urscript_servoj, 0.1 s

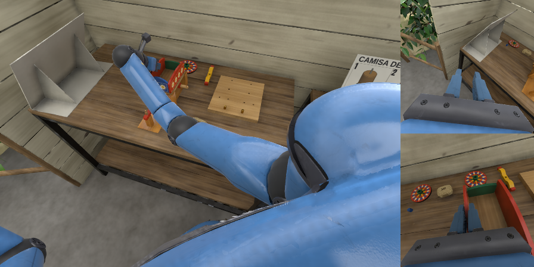R joints -9 52 63 -41 -85 -128, 795 -247 147, 49 -59 -64, -77 -64 0, 11. L joints 25 38 121 30 -107 168, 623 353 274, 81 -14 -58, -17 -99 0, 28. Torso joints 518. Base. Head -32 55. Camera 91 -38 633, 48 -30 -82, -53 -85 0
servoj([-0.1627, 0.9133, 1.0959, -0.7232, -1.4878, -2.2418]) # right
rq_move(225) # right
servoj([0.4370, 0.6640, 2.1116, 0.5154, -1.8726, 2.9287]) # left
rq_move(179) # left
set_torso([0.518])
set_base([0.000, 0.000, 0.0000])
set_head([-0.5598, 0.9613])

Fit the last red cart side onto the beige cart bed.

servoj([-0.1627, 0.9090, 1.0898, -0.7237, -1.4794, -2.2343]) # right
rq_move(255) # right
set_base([0.000, 0.000, 0.0001])
